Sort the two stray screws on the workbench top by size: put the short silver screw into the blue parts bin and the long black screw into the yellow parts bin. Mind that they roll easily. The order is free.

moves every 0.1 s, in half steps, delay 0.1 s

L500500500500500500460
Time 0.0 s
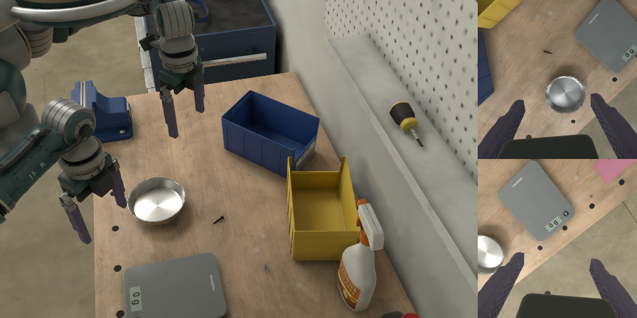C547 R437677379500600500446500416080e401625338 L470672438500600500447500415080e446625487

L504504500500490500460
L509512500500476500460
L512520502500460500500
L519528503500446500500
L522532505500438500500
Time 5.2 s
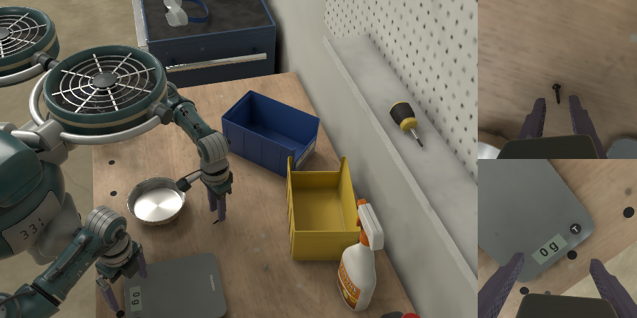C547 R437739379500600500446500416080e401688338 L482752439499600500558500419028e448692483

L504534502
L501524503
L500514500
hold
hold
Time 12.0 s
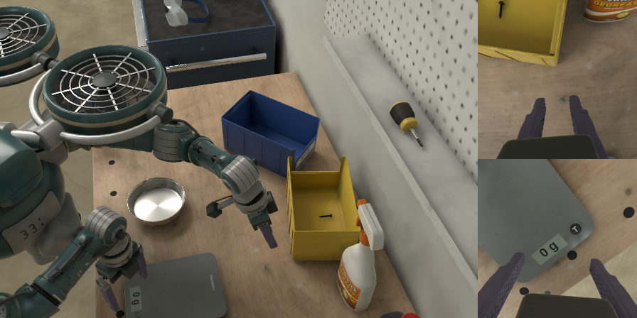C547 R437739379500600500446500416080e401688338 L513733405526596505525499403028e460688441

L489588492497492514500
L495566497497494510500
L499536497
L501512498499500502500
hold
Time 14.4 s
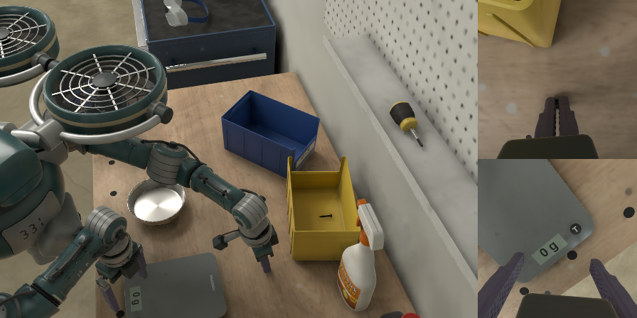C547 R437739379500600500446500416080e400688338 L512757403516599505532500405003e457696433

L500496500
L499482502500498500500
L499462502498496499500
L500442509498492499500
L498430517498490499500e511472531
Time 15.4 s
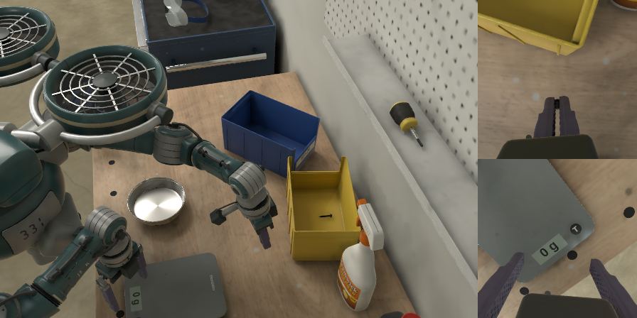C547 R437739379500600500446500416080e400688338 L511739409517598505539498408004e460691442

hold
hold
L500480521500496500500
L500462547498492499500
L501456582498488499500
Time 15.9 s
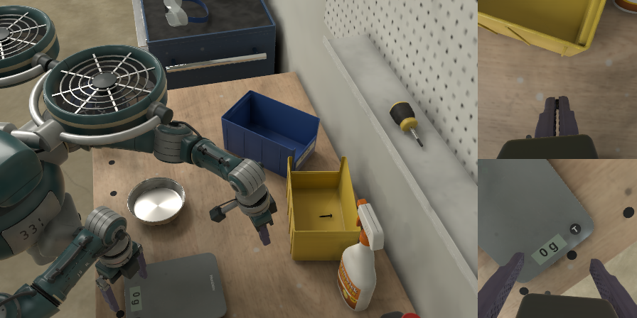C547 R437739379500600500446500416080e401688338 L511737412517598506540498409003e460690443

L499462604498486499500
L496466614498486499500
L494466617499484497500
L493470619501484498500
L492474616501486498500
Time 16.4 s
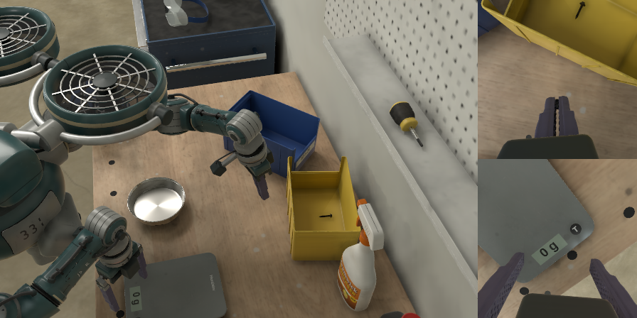C547 R437739379500600500446500416080e400688338 L511727438519598506551495414003e458689464

L494476617498486499500
L495474615498484499500
L498474614499484497500
L500476615499484497500
L499484617499486497500
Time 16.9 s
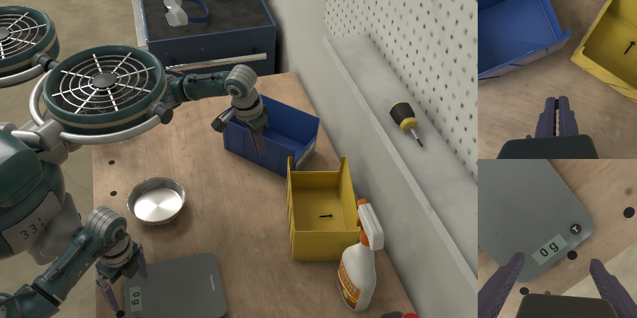C547 R437739379500600500446500416080e400688338 L510722465520598507561493421003e451685481

L499494620499486497500
L500516615501486498500
L502540607501484498500
L504566590500484496500
L508586570500484496500
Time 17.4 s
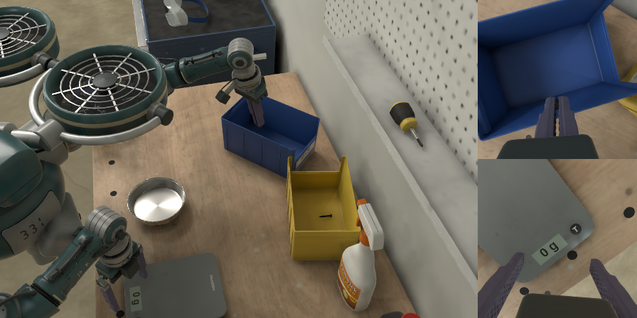C547 R437739379500600500446500416080e400688338 L510725497520598508572491431003e445683488

L512598545499486497500
L515600524499486497500
L511590513499488497500
L508572506501490498500
L504552505501494498500
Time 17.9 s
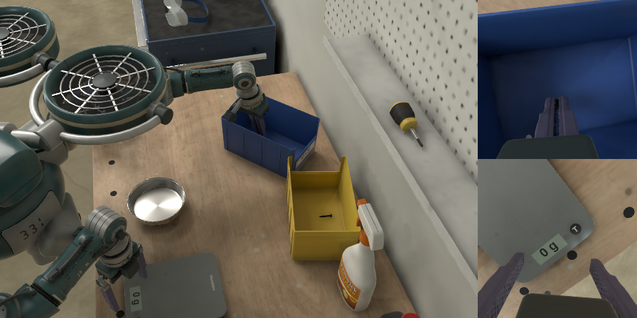C547 R437739379500600500446500416080e401688338 L512748506521597509579488440003e445688488

L502536501501496498525
L499518502
hold
hold
hold
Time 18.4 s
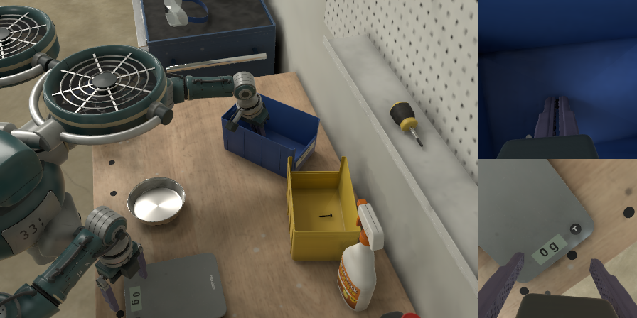C547 R437739379500600500446500416080e401688338 L513754507522597510580488442008e445691487

hold
hold
hold
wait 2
L499480497
L497456496
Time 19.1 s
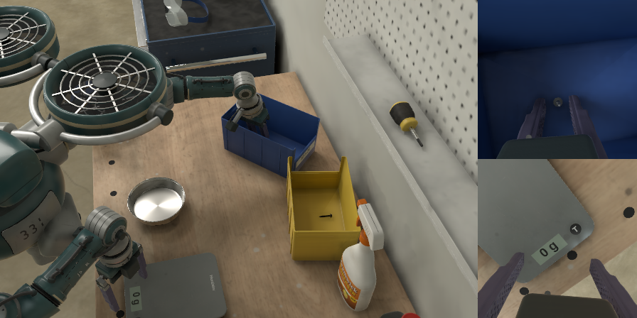C547 R437739379500600500446500416080e400688338 L513754507522597510580488442028e445691487

L493430496
L491418495
L489410494
L488406496499500502540
L483408498499500506540
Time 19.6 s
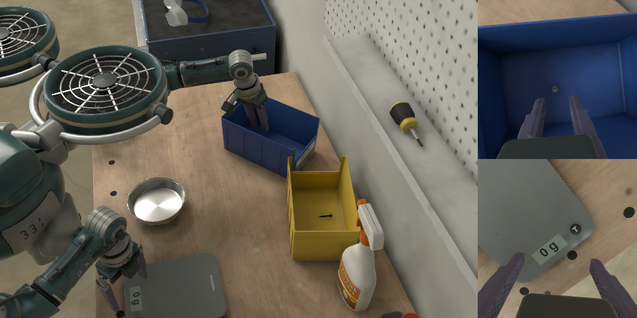C547 R437739379500600500446500416080e400688338 L511737505522597511580488442028e443685490

L479416498502500510540
L474430498505498516540
L476450498506498519540
L486472497504500514533
L494490499502500505500
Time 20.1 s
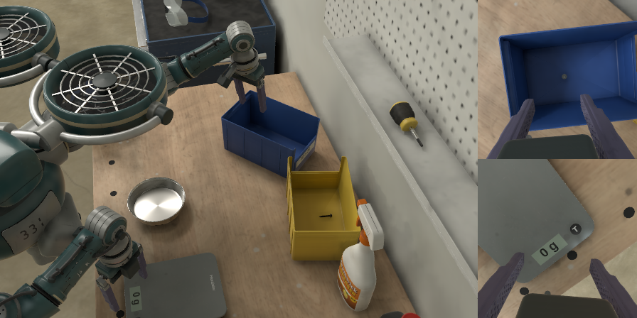C547 R437739379500600500446500416080e401688338 L505716505512598513582498442060e448680484

hold
hold
hold
hold
hold
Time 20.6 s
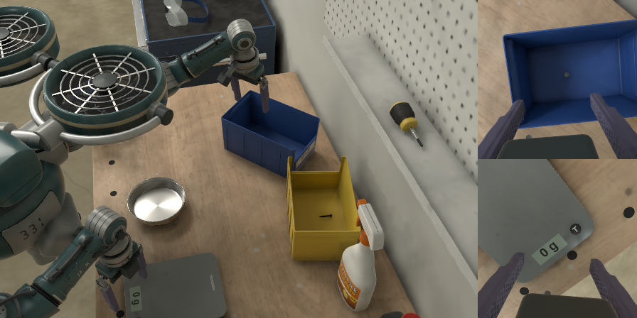C547 R437739379500600500446500416080e401688338 L505716505511599513582499442080e449679483

hold
hold
hold
hold
hold
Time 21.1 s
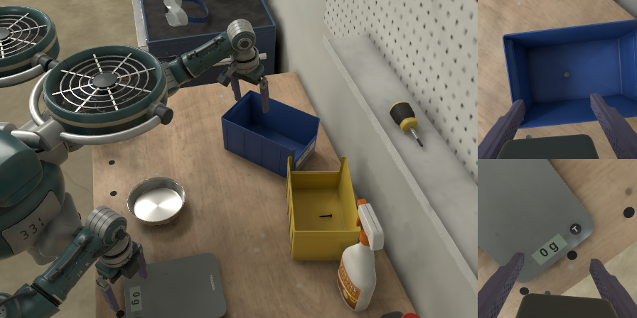C547 R437739379500600500446500416080e401688338 L505716505511599513582499442080e449679483

done
